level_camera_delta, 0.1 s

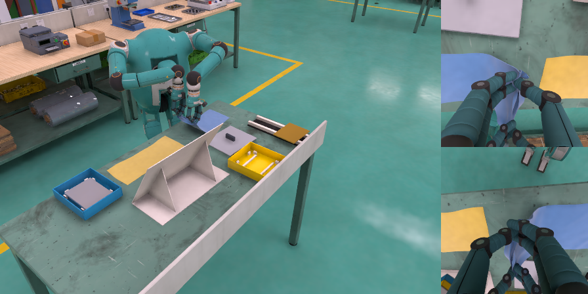R -225 946 1682, -3 100 -4, 64 6 77, 0, tips 0 -1 143, 12 -4 143, -12 -4 144. L -139 948 1606, -3 100 -5, -64 -6 -77, 0, tips 0 7 145, 12 -4 146, -12 -3 147. Base. Camera 1052, 0 57 82, 100 0 0

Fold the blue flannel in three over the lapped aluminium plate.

R506454506495500504501t500516490i500490494m500486492 L505455508496500505500t500477487i500518490m500519490 B500500500
